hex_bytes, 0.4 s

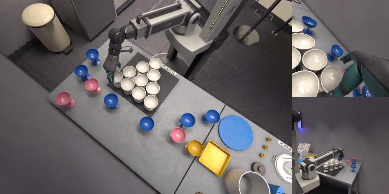R -148 827 456, 0 100 -1, -37 -1 -93, 93, tips 15 -10 122, 24 103 119, 6 105 123, -8 32 78, -18 33 69. Base. Camera 981, 5 94 34, 100 -5 0

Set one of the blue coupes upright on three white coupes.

7F380A80780A8038000008008008008008008008008008008008008008008008005C7719801
